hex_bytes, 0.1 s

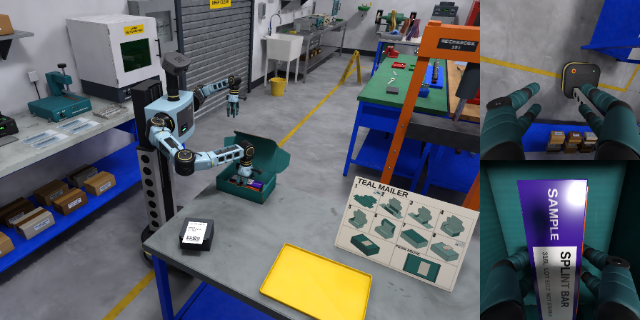R 47 932 1304, 0 100 0, -46 0 -89, 45, tips 19 -31 131, 19 30 131, -19 30 130, -19 -31 131. L -32 801 1943, -4 98 -17, -24 -18 -95, 59, tips 19 38 131, 19 -37 131, -19 -38 131, -19 38 131. Base. Camera 950, 1 51 86, 100 -2 0

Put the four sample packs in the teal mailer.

7FF802807800800800BA38007D780780085F81480086781980079E81A800800800800800800A458007DF80080082F7FA80082F7FA8007D17FA800800800
